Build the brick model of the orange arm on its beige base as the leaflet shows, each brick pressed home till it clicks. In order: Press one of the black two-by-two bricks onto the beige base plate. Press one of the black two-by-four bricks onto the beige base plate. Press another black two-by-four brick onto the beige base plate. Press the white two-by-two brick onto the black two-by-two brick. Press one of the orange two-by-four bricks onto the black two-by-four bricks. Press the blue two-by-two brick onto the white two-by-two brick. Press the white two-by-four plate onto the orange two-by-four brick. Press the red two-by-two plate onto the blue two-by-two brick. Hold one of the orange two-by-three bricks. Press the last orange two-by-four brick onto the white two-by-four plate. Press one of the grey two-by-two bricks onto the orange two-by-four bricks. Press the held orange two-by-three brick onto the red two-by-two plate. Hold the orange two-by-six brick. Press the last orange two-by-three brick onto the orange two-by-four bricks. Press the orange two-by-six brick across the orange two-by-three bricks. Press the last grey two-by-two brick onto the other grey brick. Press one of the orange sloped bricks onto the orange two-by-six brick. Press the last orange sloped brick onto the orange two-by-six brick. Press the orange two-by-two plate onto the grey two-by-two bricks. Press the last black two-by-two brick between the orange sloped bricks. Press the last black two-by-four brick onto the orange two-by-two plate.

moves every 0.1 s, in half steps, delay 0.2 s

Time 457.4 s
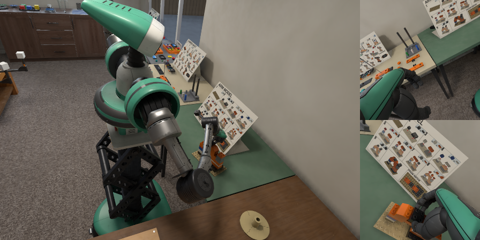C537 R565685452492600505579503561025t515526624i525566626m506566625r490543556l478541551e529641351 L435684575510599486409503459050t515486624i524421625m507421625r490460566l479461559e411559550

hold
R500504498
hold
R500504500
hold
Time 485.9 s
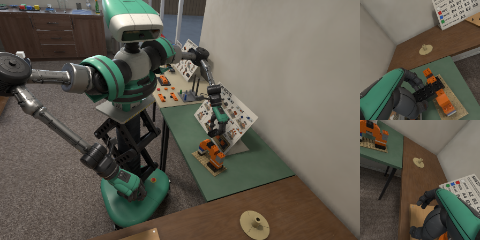C537 R475673360500600500599500486049t515515625i523579625m506579625r490540566l479539559e387576386 L569675456489599488441503581025t515473624i524432625m507433625r490457556l478458551e548616568

L528514429
L528518439
L524520452
L519520465
L514520479
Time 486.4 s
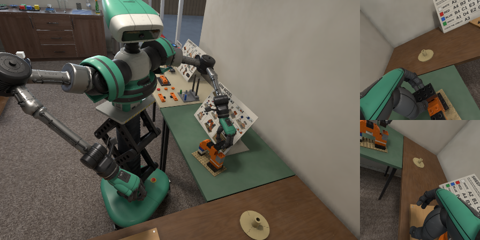C537 R475673360500600500599500486049t515515625i523579625m506579625r490540566l479539559e387576386 L576679439488599488442503581025t515473624i524432625m507433625r490457556l478458551e554620550

L508518488
L503514495
L500510502
L498506502
hold
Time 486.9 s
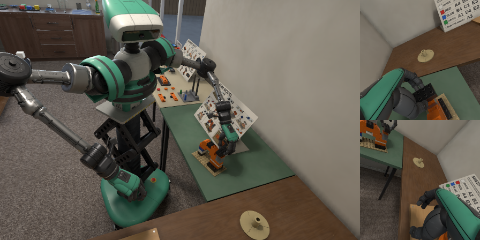C537 R475673360500600500599500486049t515515625i523579625m506579625r490540566l479539559e387576386 L577683437489599487442504581025t515473624i524432625m507433625r490457556l478458551e554622546

L500500500
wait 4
L500500500
L500504500502500500500
L498506500
hold
L498502498
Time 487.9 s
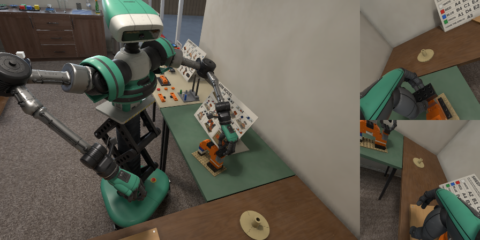C537 R475673360500600500599500486049t515515625i523579625m506579625r490540566l479539559e387576386 L577684437489599488441503581025t515473624i524432625m507433625r490457556l478458551e554622545

L500502500
L500502500
L500502500
L500504498
L500504500
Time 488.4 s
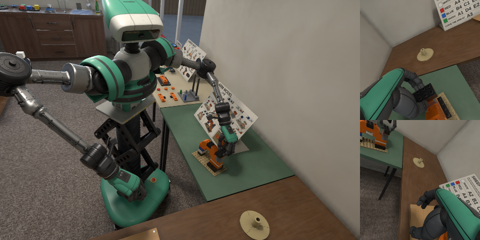C537 R475673360500600500599500486049t515515625i523579625m506579625r490540566l479539559e387576386 L577685437489599488441503581025t515473624i524432625m507433625r490457556l478458551e554623545

L500504500
L500506500
L500506502
L502508502
hold
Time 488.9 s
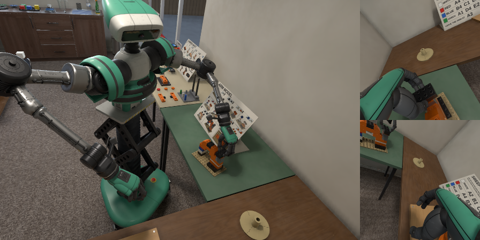C537 R475673360500600500599500486049t515515625i523579625m506579625r490540566l479539559e387576386 L577685437489599488442504581025t515473624i524432625m507433625r490457556l478458551e554623545

L500510500e502496498
hold
L500512500
L498514500
L498514502
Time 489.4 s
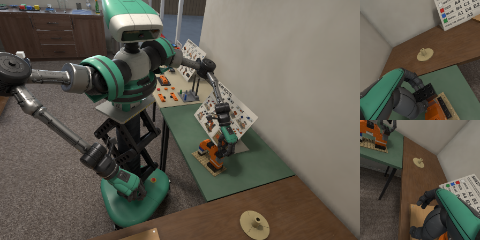C537 R475673360500600500599500486049t515515625i523579625m506579625r490540566l479539559e387576386 L577686437489599488442504581025t516473624i524432625m507433625r490457556l478458551e554622545

L498514502
L498514502
L498514500
L500516500
hold
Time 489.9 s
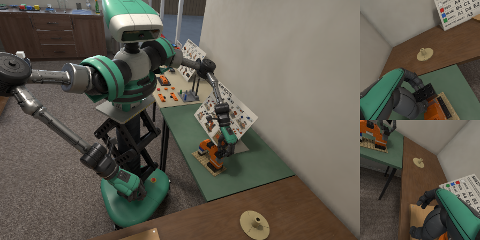C537 R475673360500600500599500486049t515515625i523579625m506579625r490540566l479539559e387576386 L577686437489599487442504581025t515473624i524432625m507433625r490457556l478458551e554623545

L500518500
L500520500
hold
L498522502
hold
L498524502
L498526502
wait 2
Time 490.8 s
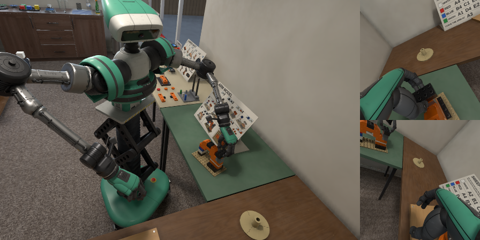C537 R475673360500600500599500486049t515515625i523579625m506579625r490540566l479539559e387576386 L577687436490599487442505581025t515473624i524433625m507433625r490457556l478458551e554623545

L498520502
L498512502
L498506502
L498500502
L498500502
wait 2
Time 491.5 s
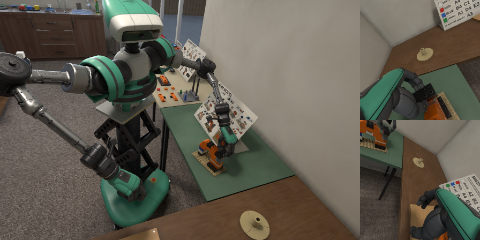C537 R475673360500600500599500486049t515515625i523579625m506579625r490540566l479539559e387576386 L577686437489599488442503581025t515473624i524432625m507433625r490457556l478458551e554623545

L500500500t501484496i499507499m499508498
Lt500499500i500501500m500501500
Lt500501500i500499500m500499500
Lt500501500i500498500m500498500
Lt500501500i500498500m500498500
Lt500502500i500497500m500498500
Lt500508500i500493500m500494500r500502503l500501503
Lt500507500i500494500r500503504
Lt500504500i500498500r500502506l501502506
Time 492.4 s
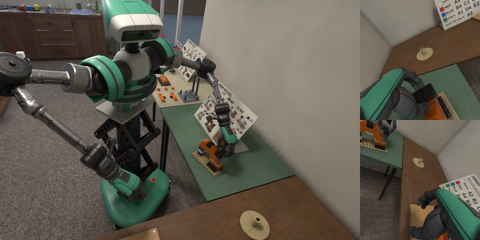C537 R475673360500600500599500486049t515515625i523579625m506579625r490540566l479539559e387576386 L577686437489599488441503581036t515478624i524427625m507428625r490458557l478459551e554623545

Ll500501504
Li500501500l500500503
L500498500r500500502l500500502
L500496500r500500502
L500492500r500500502
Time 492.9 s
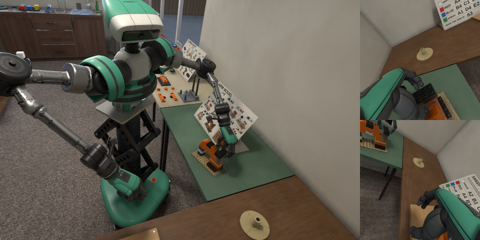C537 R475673360500600500599500486049t515515625i523579625m506579625r490540566l479539559e387576386 L577686437489599488441503581043t515482624i524425625m507425625r490460563l478460557e554623545

L500488500r500500502l501500501
L500486500
L500486500
L500484500l500501501
L500480502
